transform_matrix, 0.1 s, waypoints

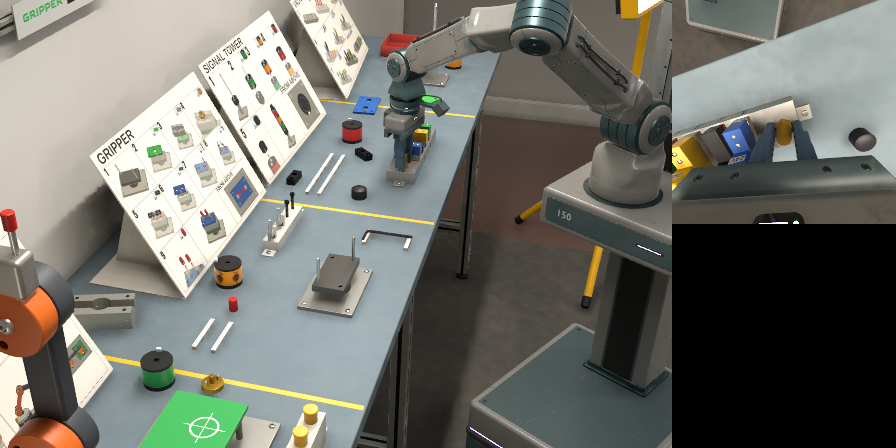R 332 -391 47, 0 0 -100, 96 29 0, 24. Base. Camera 1656 759 899, -60 -62 -50, -72 70 0
matrix: -0.290 0.957 -0.001 0.332 0.957 0.290 0.000 -0.391 0.000 -0.001 -1.000 0.047; gripper: 0.024
base: 0.000 0.000 0.000

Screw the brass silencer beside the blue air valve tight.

matrix: -0.302 0.953 0.000 0.332 0.953 0.302 0.000 -0.390 0.000 0.000 -1.000 0.047; gripper: 0.038
base: 0.000 0.000 -0.001
